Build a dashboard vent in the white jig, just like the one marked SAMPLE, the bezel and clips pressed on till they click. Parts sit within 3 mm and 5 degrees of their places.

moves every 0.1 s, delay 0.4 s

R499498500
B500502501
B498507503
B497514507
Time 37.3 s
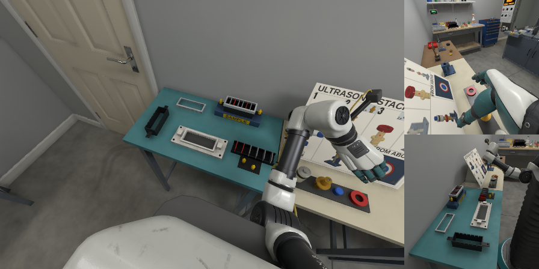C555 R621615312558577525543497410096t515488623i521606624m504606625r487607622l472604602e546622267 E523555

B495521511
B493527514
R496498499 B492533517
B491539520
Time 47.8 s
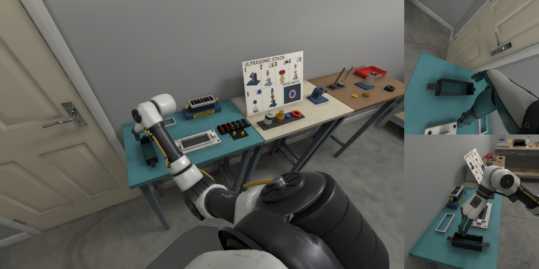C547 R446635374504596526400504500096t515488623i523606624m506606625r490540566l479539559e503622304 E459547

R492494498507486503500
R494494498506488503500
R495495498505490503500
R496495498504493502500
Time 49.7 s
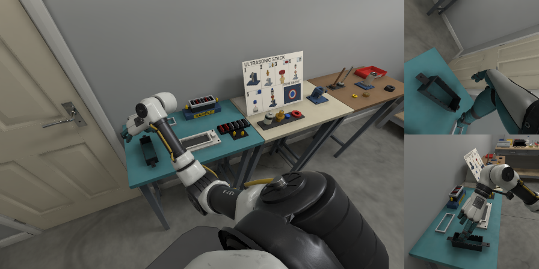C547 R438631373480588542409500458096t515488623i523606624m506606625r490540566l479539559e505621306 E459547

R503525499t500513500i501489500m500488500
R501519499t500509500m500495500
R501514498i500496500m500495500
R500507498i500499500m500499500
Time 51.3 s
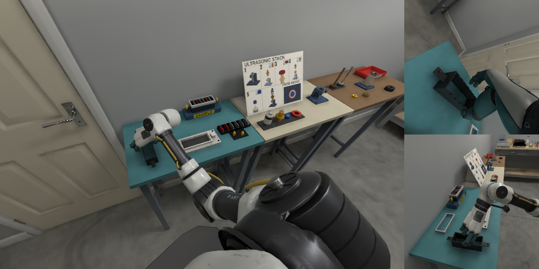C547 R439650374480588542410500457064t515508625i523586625m507586625r490540566l478539560e509625303 E459547

Rt501510498i500496499m499496498r500500499l501500499
Rt502522496i499491498m499491497r500500497l501500497
Rt503530493i499487497m499487496
Ri499487498r500500497
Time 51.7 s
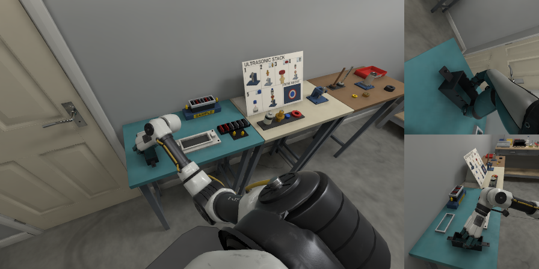C547 R439654374480588543410500457049t515513625i524577626m507577626r490540566l478539560e510626302 E459547

R500495498t503530493i499485497m500485496r500500497l501500497
R500487498500501500500t503529493
R502479499500506500500r500500497
R506475501500513500500r500500497l500500498
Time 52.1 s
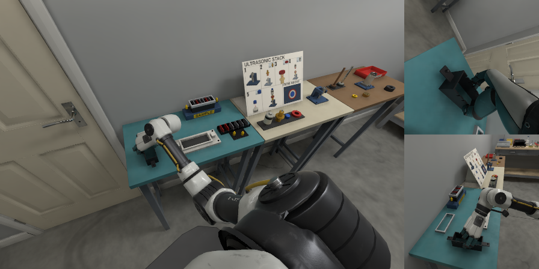C547 R439655374480588543410500457046t515515624i523577625m506577625r490540563l479539557e510626301 E459547

R512477502500518500500
R517481503500520500500
R521486504500521500500r500501498l500501498
R523489505500521500500
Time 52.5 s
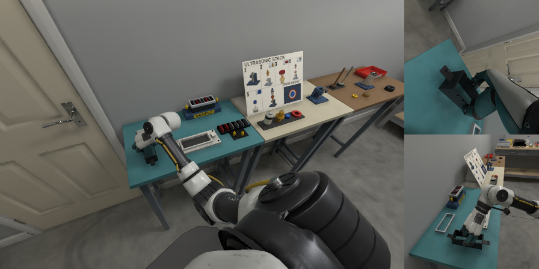C547 R440649374483588544407500464046t515515624i524577625m506577625r490540560l479539554e510626300 E459547

R524491506500521499500
R524492506501520499500r500501499l500501499
R524494506501520499500
R524495505501521500500
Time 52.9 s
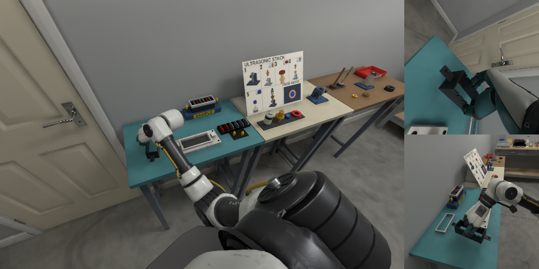C547 R447644376494588546401500488046t515515624i524577625m506577625r490540558l479540552e511628298 E459547

R524495506500521500500r499501499l500501500
R524495506500520500500
R525495507500520499500
R525496506501521499500
